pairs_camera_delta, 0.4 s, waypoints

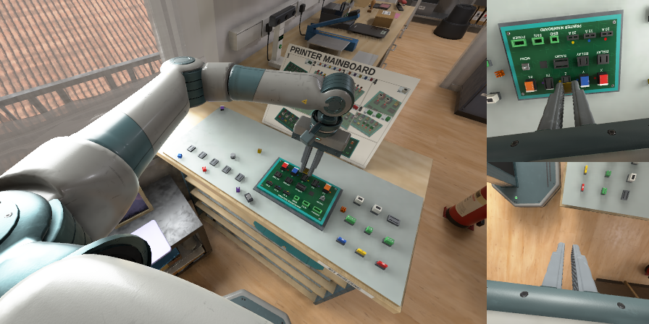R 433 188 281, 0 63 77, 58 -63 52, 13. L 194 22 644, 0 63 78, -84 -42 35, 15. Base. Camera 1425, 0 -63 -78

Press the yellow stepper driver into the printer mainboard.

R: position x=+0 y=+0 z=+0 rotation rx=+0.0 ry=+0.0 rz=+0.0 | L: position x=+0 y=+8 z=+5 rotation rx=-0.3 ry=+1.7 rz=+2.1 grip=-15 | base forward=+0 left=+0 turn_left=+0.0
